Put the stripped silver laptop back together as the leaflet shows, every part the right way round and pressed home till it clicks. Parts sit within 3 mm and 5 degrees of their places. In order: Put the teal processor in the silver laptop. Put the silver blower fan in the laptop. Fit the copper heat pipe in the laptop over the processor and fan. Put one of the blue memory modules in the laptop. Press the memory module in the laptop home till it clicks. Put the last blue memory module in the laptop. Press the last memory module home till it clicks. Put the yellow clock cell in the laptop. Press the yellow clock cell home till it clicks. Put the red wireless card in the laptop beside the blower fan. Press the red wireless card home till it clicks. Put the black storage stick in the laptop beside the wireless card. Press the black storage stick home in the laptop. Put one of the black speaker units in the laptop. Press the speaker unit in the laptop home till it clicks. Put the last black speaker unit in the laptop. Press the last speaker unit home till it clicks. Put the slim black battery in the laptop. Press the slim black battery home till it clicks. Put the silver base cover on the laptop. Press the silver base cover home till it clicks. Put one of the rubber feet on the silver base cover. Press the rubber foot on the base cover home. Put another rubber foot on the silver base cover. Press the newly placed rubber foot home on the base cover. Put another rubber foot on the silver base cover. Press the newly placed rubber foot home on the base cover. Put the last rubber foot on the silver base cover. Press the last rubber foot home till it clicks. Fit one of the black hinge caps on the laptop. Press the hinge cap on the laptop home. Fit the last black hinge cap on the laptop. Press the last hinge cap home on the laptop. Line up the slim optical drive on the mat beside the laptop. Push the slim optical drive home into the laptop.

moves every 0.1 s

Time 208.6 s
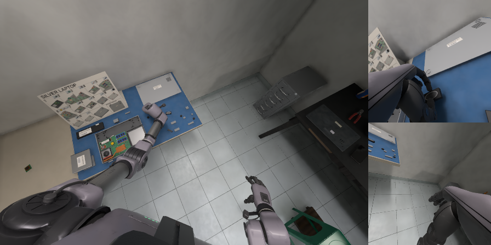C569 R585683220500600500533500595096t515488623i526605624m505606625r484606622l460602603e563619118 L439717352499600502570502428009t515472609i522441610m505455563r488457556l472460551e446644256 E519569

L495490498
L489482495501501501500
L476484487
L463492480502501502500
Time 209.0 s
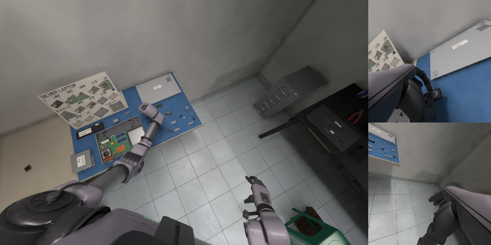C569 R585683220500600500533500595096t515488623i526605624m505606625r484606622l460602603e563619118 L435712350498600503569504428009t515472609i522441610m505455563r488457556l472460551e442647251 E519569

L450497475503501503500
L445499472504501503500
L444500471504501503500
L443501470504501503500
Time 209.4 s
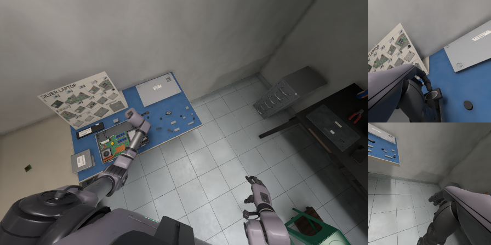C569 R585683220500600500533500595096t515488623i526605624m505606625r484606622l460602603e563619118 L410711338494599509568511427009t515472609i522441610m505455563r488457556l472460551e424650237 E519569

L443501471504502503500
L443501471504502503500
L442500471504501503500
L443500471504501503500
